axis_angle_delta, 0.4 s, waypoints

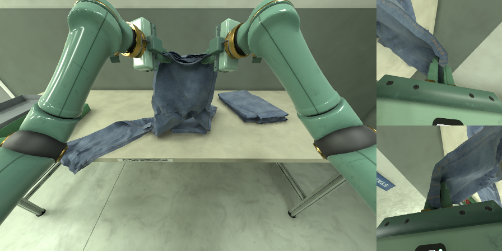R 691 -57 1162, 80 47 -37, -42 0 -91, 8. L 691 71 1164, 80 -47 -37, 42 0 91, 8. Base. Head 0 37. Camera 223 0 1237, 80 0 -61, 0 -100 0

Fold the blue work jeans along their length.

right position: -0.1 0.0 4.8; rotation: 0.03 -0.95 -0.32 0.1; gripper: 0.5
left position: -0.1 0.0 4.8; rotation: 0.02 -0.91 0.42 0.1; gripper: 0.7
base: 0.0 0.0 0.0
head: -0.1 0.1
